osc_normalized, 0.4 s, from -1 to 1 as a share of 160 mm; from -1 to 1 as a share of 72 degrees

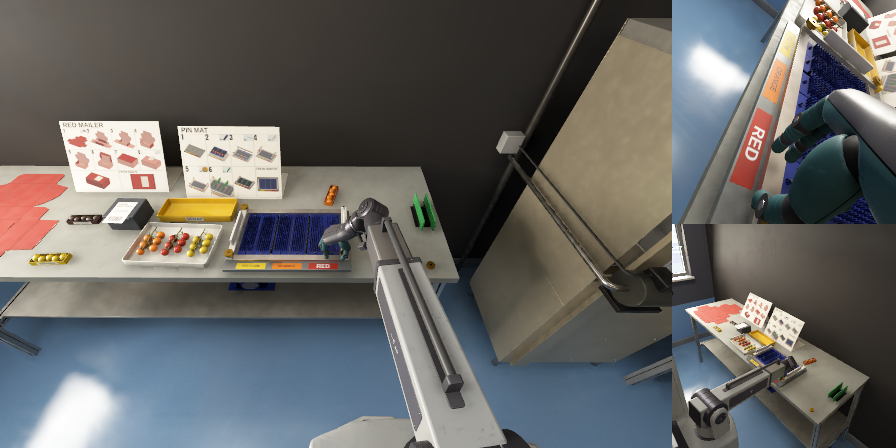R 632 194 68, 0 0 -100, 15 99 0, 38, tips 18 18 123, 24 72 123, 6 71 123, -8 30 75, -18 28 72. Base. Head 1 46. Camera 34 173 832, 70 2 -72, 3 -100 0

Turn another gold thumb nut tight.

[0.166, -0.061, -0.004, 0.000, 0.000, 0.000, 0.29, 0.000, 0.000, 0.000, 0.000, 0.000, 0.000, 0.000, 0.000, 0.000, 0.000, 0.000, 0.000, 0.000, 0.000, 0.000, 0.000, 0.000, 0.000, 0.000, 0.000]
